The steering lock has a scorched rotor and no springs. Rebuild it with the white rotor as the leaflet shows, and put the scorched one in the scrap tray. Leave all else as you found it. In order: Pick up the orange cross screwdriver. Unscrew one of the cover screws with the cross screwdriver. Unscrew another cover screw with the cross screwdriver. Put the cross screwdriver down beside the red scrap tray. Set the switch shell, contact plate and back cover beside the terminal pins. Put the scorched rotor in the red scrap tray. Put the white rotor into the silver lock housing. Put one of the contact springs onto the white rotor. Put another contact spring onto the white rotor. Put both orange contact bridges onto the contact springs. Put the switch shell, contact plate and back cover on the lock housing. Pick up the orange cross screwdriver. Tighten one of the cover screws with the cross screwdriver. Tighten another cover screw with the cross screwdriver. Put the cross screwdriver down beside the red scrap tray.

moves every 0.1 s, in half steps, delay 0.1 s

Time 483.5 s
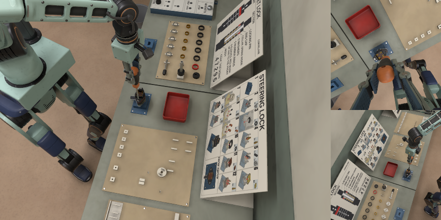C561 R477677386500600499466499406031e406575347

R500490500
R500496500500506500500
R500498500500548500500
R502500501500592500500
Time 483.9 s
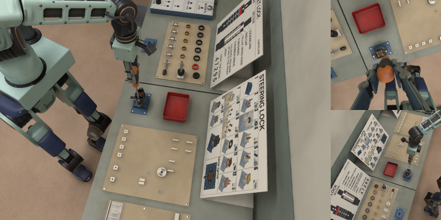C561 R477676386500600500475500403031e405576345

R502500501499610502500
R503498500500612500500
R503498500500616500500e494472550
R500500500500616500500
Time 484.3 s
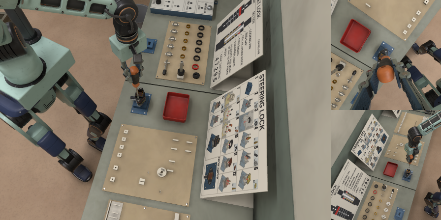C561 R477676386500600500415500447031e404568357

R501500498500614500500
R501500498500614500500
R501498498500616500500
R500498500500614500500
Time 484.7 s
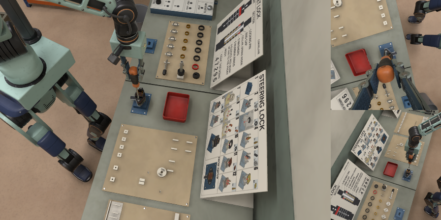C561 R478676386500600500405500531031e403564367

R498500499500616500500
R498500499500614500500
R500500497500614500500e500496518
R498500499499614502500
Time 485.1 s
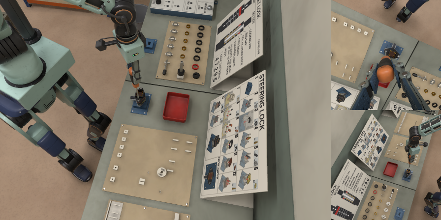C561 R478676385500600500463500593031e402561375

R498500499500614500500
R499498502500616500500
R498500499500614500500
R498500499500614500500
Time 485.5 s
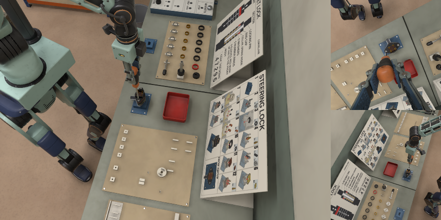C561 R477676385500600500547500588031e402561380

R497500500500616500500
R499498502500614500500
R500500500500612500500
R500502500500606500500
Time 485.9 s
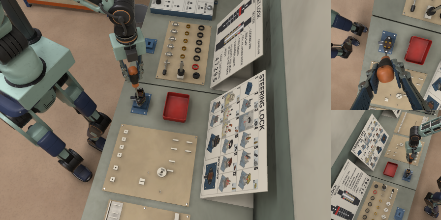C561 R477676385500600500598500521031e402560383

R499506502500568500500
R499510502
R500510500
R500504500499500502500
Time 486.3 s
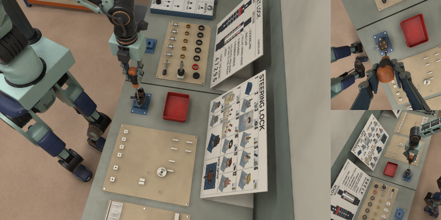C561 R477677385500600500596500470031e403560385

hold
hold
R498504499500450500500e502502486
R501504498500402500500
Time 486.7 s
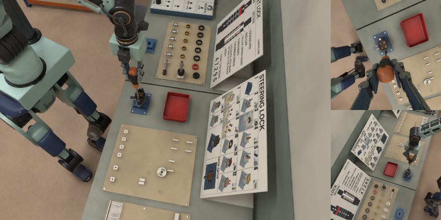C561 R477677385500600500595500470031e403560385

R501504498500386500500
R501504498500384500500
R500504500500382500500
R500504500500384500500
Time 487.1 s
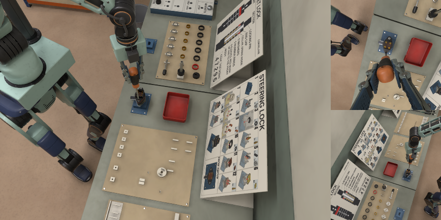C561 R477677385500600500588500547031e403560381

R502504501500384500500
R502504501500382500500e502506473
R500504500500382500500
R500504500502384501500
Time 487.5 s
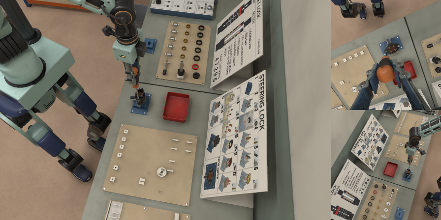C561 R477677386500600499522501598031e403561377

R500504500500384500500
R500504500500382500500
R500502500500382500500e502512462
R500502500500384500500
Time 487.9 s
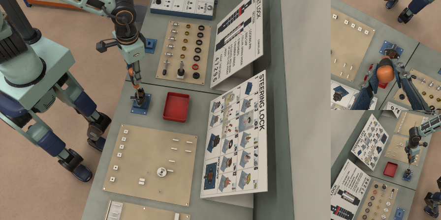C561 R477677386500600500439500579031e403562372

R500502500500382500500
R500502500500382500500
R500502500500384500500
R498502499502384501500e507530440
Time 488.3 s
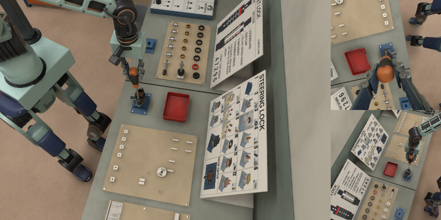C561 R477677386500600499400500505031e404565363

R498502499502382501500
R498502499502382501500
R498502499500382500500
R498502499500392500500
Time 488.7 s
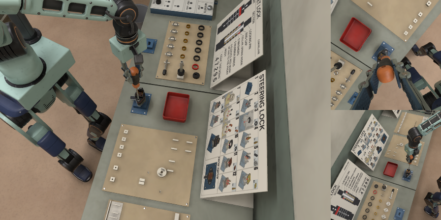C561 R477677386500600499432500427031e405572351

R500494497502432501500
R500488497502474501500
R500490500
R500496500500508500500
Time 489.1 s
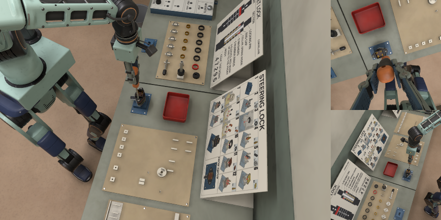C561 R477676386500600500477500403031e406577344

R500500500500548500500
R500500500500592500500e492468543
R500500503498610499500
R502498501498614499500
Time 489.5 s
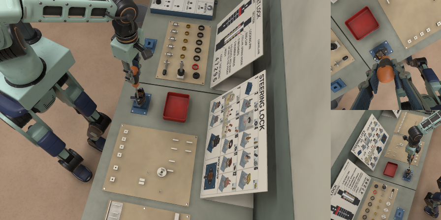C561 R477676386500600500444500417031e405573349

R501498498500616500500
R501498498500614500500
R501500498500614500500
R502500501500614500500e499484541
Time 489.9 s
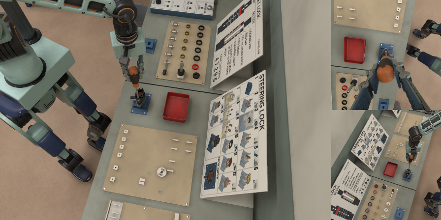C561 R477676386500600500401500489031e403566362

R500500500500614500500
R501500498500612500500
R500498500500614500500
R500498500500614500500
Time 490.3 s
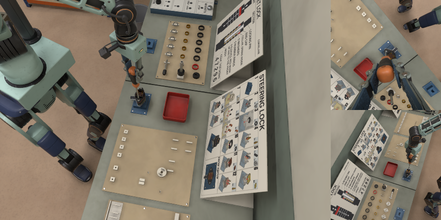C561 R477676386500600500427500569031e402563371

R498500499500614500500
R500500497500612500500
R498500499500614500500
R500500500500616500500
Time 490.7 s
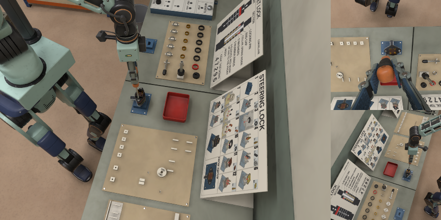C561 R477676385500600500505500600031e402561377

R500500500500614500500e502498510
R500498500500614500500
R498500499500614500500
R497500500500612500500
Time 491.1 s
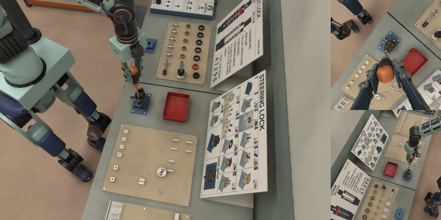C561 R477676385500600500580500560031e402560381

R499500502500614500500
R500500500500608500500
R500506500500566500500
R500512500
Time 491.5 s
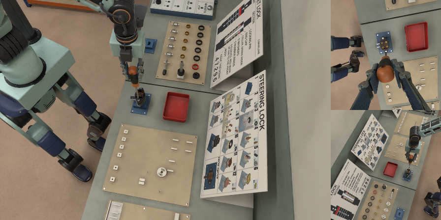C561 R477676385500600500598500481031e402560384

R500510500500504500500
hold
hold
R500504500500450500500
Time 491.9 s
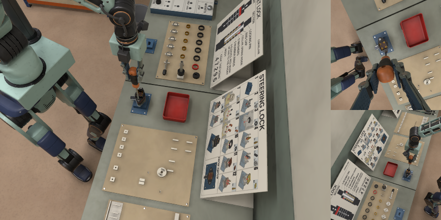C561 R477677385500600500595500470031e403560384

R500504500500402500500
R500504500500386500500e500504482
R500504500500384500500
R500504500500384500500
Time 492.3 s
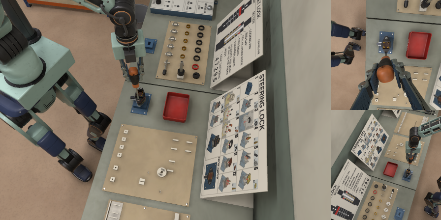C561 R477677386500600500597500526031e403560382

R500504500500384500500
R500504500500382500500
R501504498500382500500e502506473
R500502500500384500500
